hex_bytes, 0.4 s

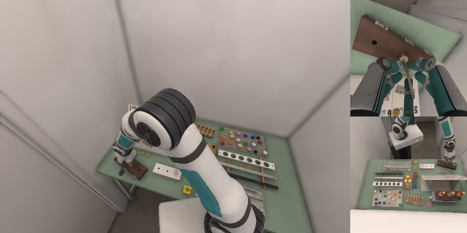R -278 769 405, -22 95 23, -55 -32 77, 26, tips 0 -21 146, 20 -6 146, 12 17 147, -12 17 146, -20 -6 147. Base. Camera 877, 0 72 70, 100 0 0

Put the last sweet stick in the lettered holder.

8158DA56B800800800D65800800800800800800800800800800800800800800800800800800
